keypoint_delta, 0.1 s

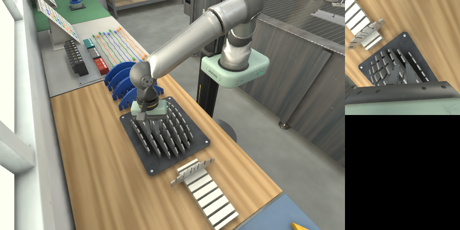R -81 534 414, 3 99 -10, -100 3 0, 16. Base. Camera 674, -2 74 68, 100 2 0

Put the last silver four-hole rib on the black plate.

R534506473495500497497500514 B500500500
